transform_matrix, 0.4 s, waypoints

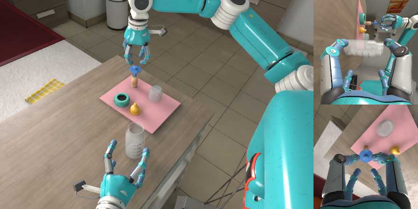R 584 -296 142, 0 -1 -100, 29 96 -1, 40, tips 0 -27 122, 26 0 122, 0 26 122, -26 0 122. L 460 47 82, 13 -98 -17, 71 -3 70, 105, tips 0 60 124, 58 0 124, 0 -58 124, -58 0 124. Base. Camera 354 313 611, 14 -67 -73, -94 -32 12
right matrix: -0.958 0.286 -0.001 0.584 0.286 0.958 -0.008 -0.296 -0.001 -0.008 -1.000 0.142; gripper: 0.040; thumb: 0.000 -0.027 0.122; index: 0.026 0.000 0.122; middle: 0.000 0.026 0.122; ring: -0.026 0.000 0.122
left matrix: 0.693 0.710 0.129 0.460 0.208 -0.026 -0.978 0.047 -0.690 0.704 -0.166 0.082; gripper: 0.105; thumb: 0.000 0.060 0.124; index: 0.058 0.000 0.124; middle: 0.000 -0.058 0.124; ring: -0.058 0.000 0.124
base: 0.000 0.000 0.000

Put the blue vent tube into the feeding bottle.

right matrix: -0.957 0.290 -0.001 0.584 0.290 0.957 -0.007 -0.296 -0.001 -0.007 -1.000 0.139; gripper: 0.028; thumb: 0.000 -0.020 0.120; index: 0.015 0.000 0.119; middle: 0.000 0.015 0.119; ring: -0.015 0.000 0.119
left matrix: 0.686 0.713 0.144 0.460 0.201 0.005 -0.980 0.043 -0.699 0.701 -0.140 0.077; gripper: 0.108; thumb: 0.000 0.061 0.123; index: 0.060 0.000 0.123; middle: 0.000 -0.061 0.124; ring: -0.060 0.000 0.123
